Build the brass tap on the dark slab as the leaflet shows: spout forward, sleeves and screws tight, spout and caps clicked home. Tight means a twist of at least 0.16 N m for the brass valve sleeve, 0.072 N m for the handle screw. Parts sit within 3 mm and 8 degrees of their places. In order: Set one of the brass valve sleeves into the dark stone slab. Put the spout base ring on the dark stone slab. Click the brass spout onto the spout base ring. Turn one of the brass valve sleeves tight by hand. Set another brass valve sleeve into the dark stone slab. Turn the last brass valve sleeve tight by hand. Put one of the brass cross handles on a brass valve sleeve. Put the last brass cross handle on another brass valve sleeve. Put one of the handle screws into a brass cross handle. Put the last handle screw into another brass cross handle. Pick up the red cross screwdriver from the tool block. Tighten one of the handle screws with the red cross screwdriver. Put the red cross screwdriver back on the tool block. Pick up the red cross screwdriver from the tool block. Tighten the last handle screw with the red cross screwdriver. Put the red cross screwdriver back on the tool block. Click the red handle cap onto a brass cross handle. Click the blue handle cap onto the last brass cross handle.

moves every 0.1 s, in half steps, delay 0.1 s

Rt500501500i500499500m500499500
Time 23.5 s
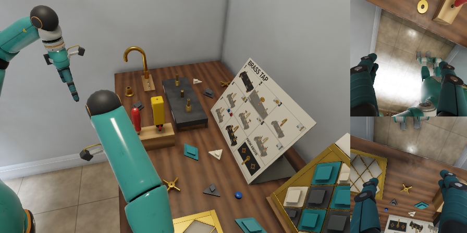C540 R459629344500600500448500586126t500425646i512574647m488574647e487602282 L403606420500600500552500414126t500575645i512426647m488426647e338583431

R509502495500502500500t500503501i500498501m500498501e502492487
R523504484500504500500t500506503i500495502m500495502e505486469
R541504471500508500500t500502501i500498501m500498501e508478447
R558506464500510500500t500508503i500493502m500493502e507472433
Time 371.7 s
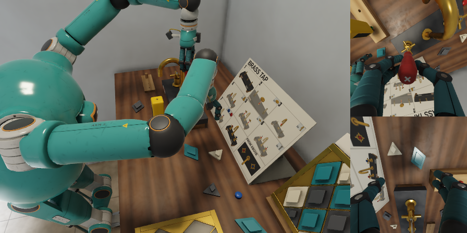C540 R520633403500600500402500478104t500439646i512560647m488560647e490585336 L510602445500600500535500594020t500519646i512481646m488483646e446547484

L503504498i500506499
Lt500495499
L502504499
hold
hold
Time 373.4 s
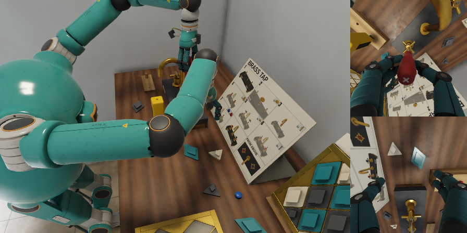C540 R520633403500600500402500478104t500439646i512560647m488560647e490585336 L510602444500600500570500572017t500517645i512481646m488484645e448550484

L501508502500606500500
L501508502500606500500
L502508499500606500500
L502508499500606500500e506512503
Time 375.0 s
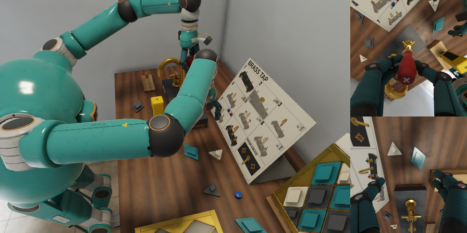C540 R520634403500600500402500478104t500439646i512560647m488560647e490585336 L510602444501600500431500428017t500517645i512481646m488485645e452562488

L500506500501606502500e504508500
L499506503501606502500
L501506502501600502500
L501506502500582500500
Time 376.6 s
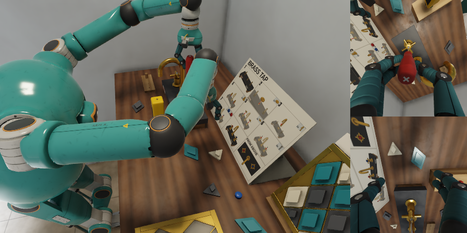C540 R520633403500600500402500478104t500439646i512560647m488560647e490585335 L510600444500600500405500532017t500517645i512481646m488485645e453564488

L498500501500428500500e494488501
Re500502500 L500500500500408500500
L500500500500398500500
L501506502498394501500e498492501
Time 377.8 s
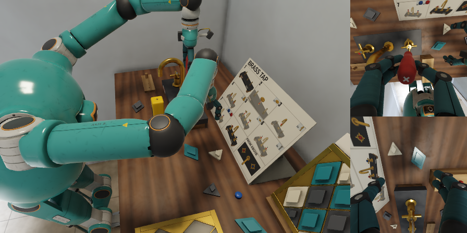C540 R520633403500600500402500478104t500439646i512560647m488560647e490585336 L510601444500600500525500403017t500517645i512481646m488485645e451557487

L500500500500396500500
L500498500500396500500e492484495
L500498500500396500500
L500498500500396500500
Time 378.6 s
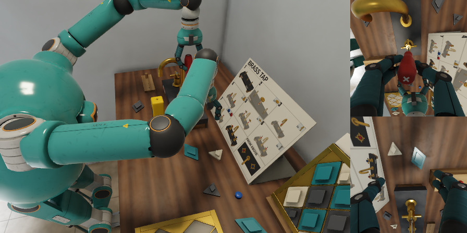C540 R520633403500600500402500478104t500439646i512560647m488560647e490585336 L510601444500600500597500525017t500517645i512481646m488485645e448551485

L499498498500396500500
L500500500500400500500
L500500500500418500500
L501498502500440500500
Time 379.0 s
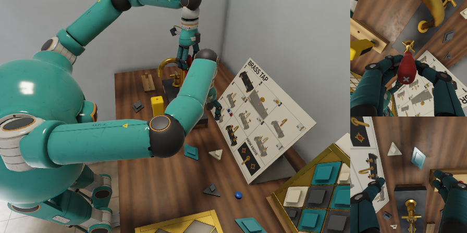C540 R520634403500600500402500478104t500439646i512560647m488560647e490585336 L510600444500600500553500585017t500517645i512481646m488485645e447548483

L500500500500468500500
Li500525489m500516494
hold
hold
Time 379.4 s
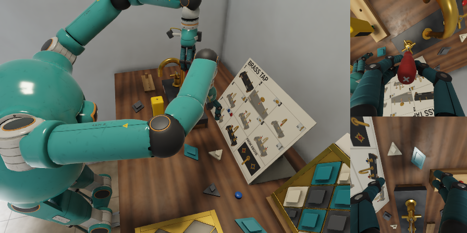C540 R520633403500600500402500478104t500439646i512560647m488560647e490585336 L510600444500600500535500594017t500517645i512481646m488485645e447547483

hold
hold
L499500503
hold
L498500501
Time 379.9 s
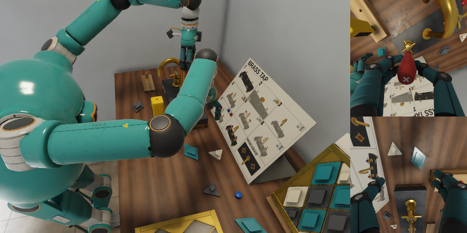C540 R520633403500600500402500478104t500439646i512560647m488560647e490585336 L510600445500600500535500594017t500517645i512481646m488485645e447547483

L499502498
hold
L499500498
L499500498
hold
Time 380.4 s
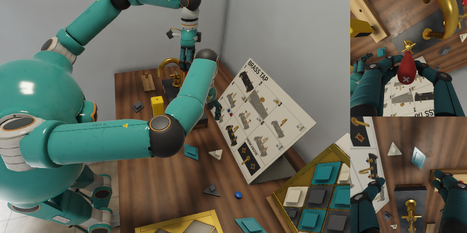C540 R520633403500600500402500478104t500439646i512560647m488560647e490585336 L510601444500600500535500594017t500517645i512481646m488485645e447547483

hold
L500502500
hold
L500502500
L501504502
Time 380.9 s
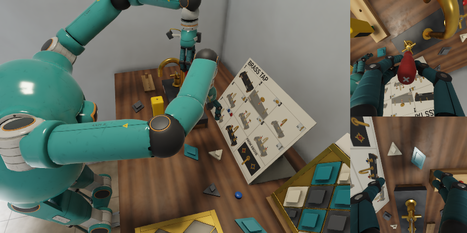C540 R520633403500600500402500478104t500439646i512560647m488560647e490585336 L510601444500600500535500594017t500517645i512481646m488485645e447547484

L501506502
L500506500
L500506500
L500508500
hold
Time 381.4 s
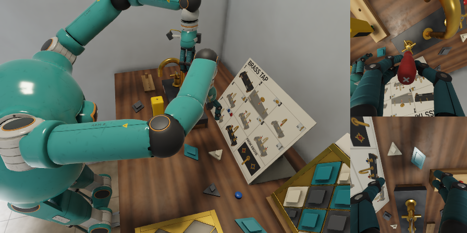C540 R520633403500600500402500478104t500439646i512560647m488560647e490585336 L510602444501600500535500594017t500517645i512481646m488485645e447548484

L501508502
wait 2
L501508502500522500500
L499508503500546500500
L498508501501572502500e503508505
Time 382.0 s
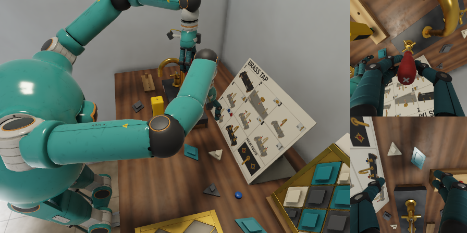C540 R520634403500600500402500478104t500439646i512560647m488560647e490585336 L510602444501600500550500587017t500517645i512481646m488485645e447549485

L500510500501594502500
L502510499500604500500
L501508502500604500500
L499508503501606502500
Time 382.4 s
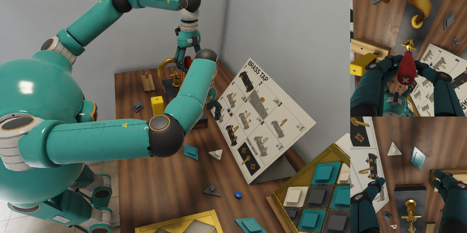C540 R520634403500600500402500478104t500439646i512560647m488560647e490585336 L510602444501600500595499531017t500517645i512481646m488485645e448552486

L501508502501606502500
L500508500500606500500e505512504
L500508500500604500500
L500508500501606502500
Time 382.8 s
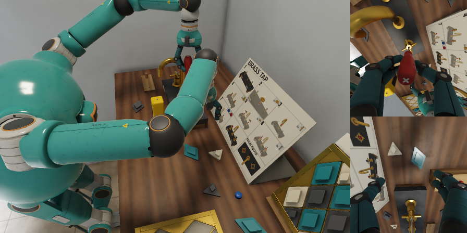C540 R520634403500600500402500478104t500439646i512560647m488560647e490586336 L510602444501600500589499454017t500517645i512481646m488485645e449554487

L500508500501606502500
L500508500500606500500
L500508500500604500500
L500508500500604500500e505512504
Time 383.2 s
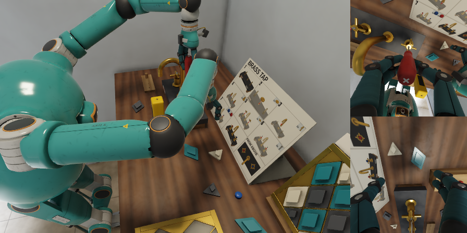C540 R520633403500600500402500478104t500439646i512560647m488560647e490585335 L510602444501600500531500405017t500517645i512481646m488485645e451558488

L500508500501606502500
L500508500501606502500
L500508500501606502500
L501508502500604500500
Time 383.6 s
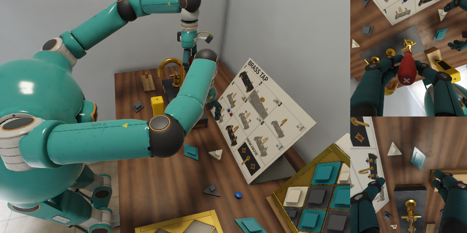C540 R520634403500600500402500478104t500439646i512560647m488560647e490585336 L510602444501600500454500411017t500517645i512481646m488485645e452560488

L498508501501606502500
L498510501501606502500e504510502
L499510498501606502500
L500508500501606502500
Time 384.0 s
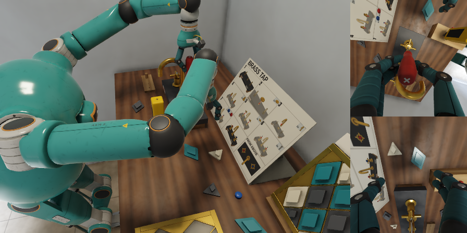C540 R520634403500600500402500478104t500439646i512560647m488560647e490585336 L510602444501600500405501469017t500517645i512482646m488485645e452562489

L501508502501602502500
L499508503501584502500
L498508501501560502500
L500508500501534502500
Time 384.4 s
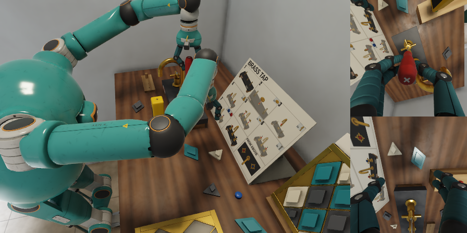C540 R520633403500600500402500478104t500439646i512560647m488560647e490585336 L510602444501600500405501530017t500517645i512482646m488485645e453564489

hold
hold
hold
L501506502
L501504502
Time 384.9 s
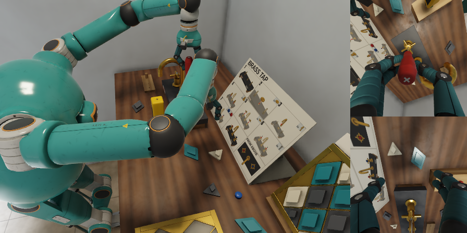C540 R520633403500600500402500478104t500439646i512560647m488560647e490585336 L510602444501600500406501535017t500517645i512482646m488485645e453565489

L499500503
L499496503
L499492503
L500492500500496500500
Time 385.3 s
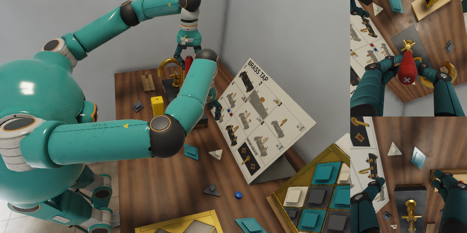C540 R520633403500600500402500478104t500439646i512560647m488560647e490585336 L510601445500600500406500535017t500517645i512482646m488485645e453564489

L500496500500478500500
L500498500500456500500
L500500500500428500500e496488500
L500500500500406500500
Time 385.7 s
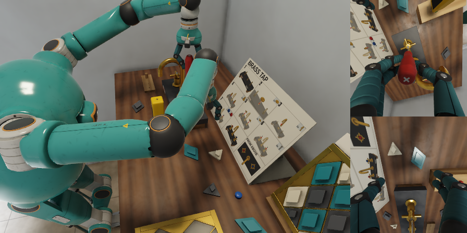C540 R520633403500600500402500478104t500439646i512560647m488560647e490585336 L510601445500600500400500502017t500517645i512482646m488485645e453563488

L500500500498400501500
L500498500500398500500
L500500500500396500500
L499502498500394500500e495486499
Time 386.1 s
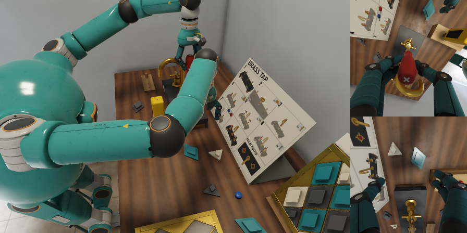C540 R520633403500600500402500478104t500439646i512560647m488560647e490585335 L510600445500600500427500432017t500517645i512482646m488485645e452561488

L500500500500396500500
L500498500500396500500
L500504500500396500500
L502500499499396498500
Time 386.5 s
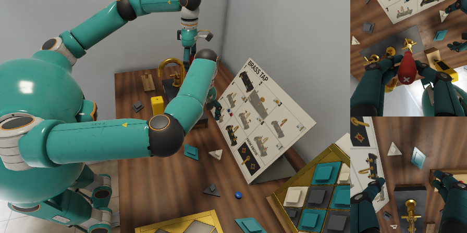C540 R520634403500600500402500478104t500439646i512560647m488560647e490585336 L510601445500600500496500400017t500517645i512482646m488485645e451558488

L500498500500396500500e492482495
L500500500500396500500
L500500500500396500500
L499498498500396500500
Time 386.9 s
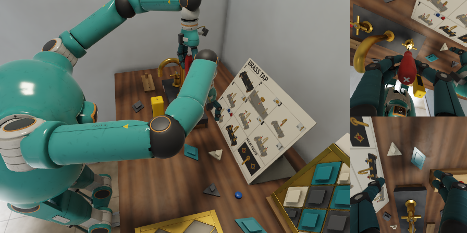C540 R520633403500600500402500478104t500439646i512560647m488560647e490585335 L510601444500600500568500427017t500517645i512482646m488485645e450555487

L500502500500396500500
L500500500500396500500
L500500500500396500500e492482495
L500500500500398500500
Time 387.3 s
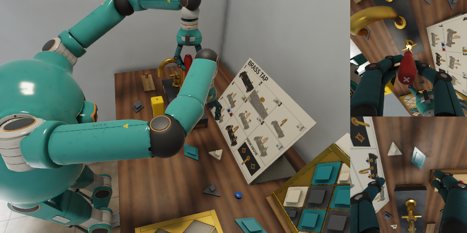C540 R520634403500600500402500478104t500439646i512560647m488560647e490585336 L510601444500600500600500497017t500517645i512482646m488485645e449553486

L500498500500398500500
L500504500500396500500
L500498500500396500500
L500498500500400500500e491482489
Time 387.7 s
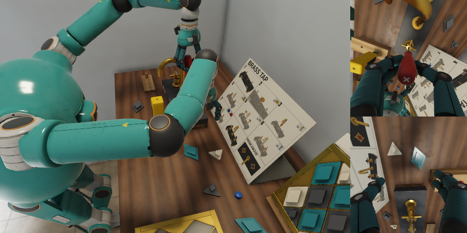C540 R520634403500600500402500478104t500439646i512560647m488560647e490585336 L510601444500600500573500568017t500517645i512482646m488485645e447550485

L502498499500418500500
L500500500500442500500
L502496499499470498500
L500502500500490500500
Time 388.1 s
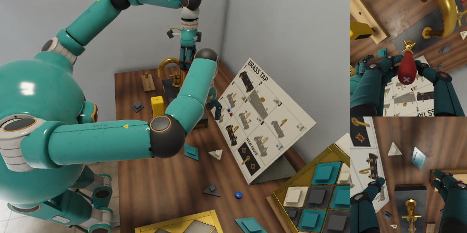C540 R520633403500600500402500478104t500439646i512560647m488560647e490585335 L510601444500600500536500593017t500517645i512482646m488485645e446547483

hold
hold
L500502500500500500500
hold
L498502501
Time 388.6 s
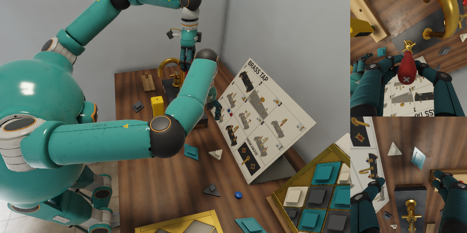C540 R520633403500600500402500478104t500439646i512560647m488560647e490585336 L510601444500600500535500594017t500517645i512482646m488485645e446547483

L498502501
L500504500
L500506500
L500506500
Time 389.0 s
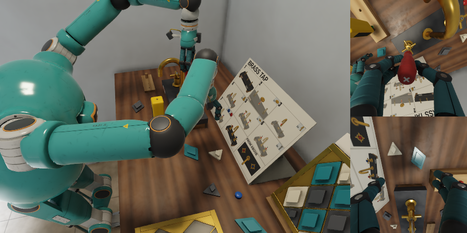C540 R520633403500600500402500478104t500439646i512560647m488560647e490585336 L510602444500600500535500594017t500517645i512482646m488485645e446547484

L500506500
L500508500
L501508502500504500500
L501508502500522500500
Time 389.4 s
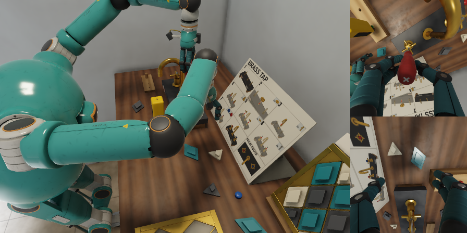C540 R520633403500600500402500478104t500439646i512560647m488560647e490585336 L510602444501600500536500593017t500517645i512482646m488485645e446548484

L501508502501544502500
L500508500501572502500
L500508500500594500500
L501508502500604500500e505514509
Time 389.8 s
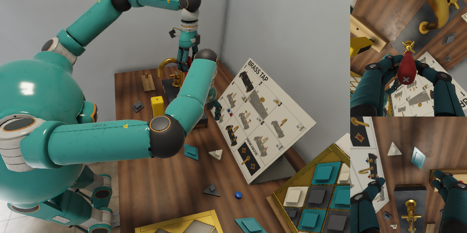C540 R520634403500600500402500478104t500439646i512560647m488560647e490585336 L510602444501600500576500565017t500517645i512482646m488485645e447550485

L500510500501606502500
L500510500501606502500
L500508500501606502500
L501510502500604500500
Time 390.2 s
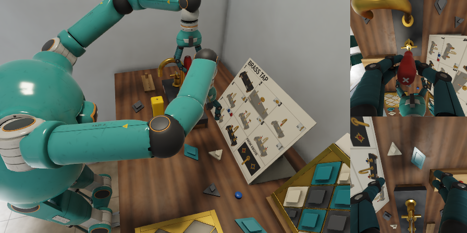C540 R520634403500600500402500478104t500439646i512560647m488560647e490585335 L510602444500600500600500492017t500517645i512482646m488485645e449553486

L501510502500606500500
L499508503501606502500e505512504
L500508500501606502500
L499508498501606502500
